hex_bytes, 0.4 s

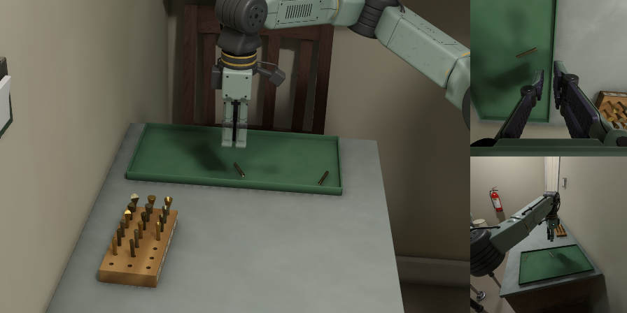R 25 680 1305, -1 100 2, -4 2 -100, 14. Base. Camera 790, 2 49 87, 100 -4 0

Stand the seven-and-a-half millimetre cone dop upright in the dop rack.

81B7BB81A8097FF8FEE21800800800
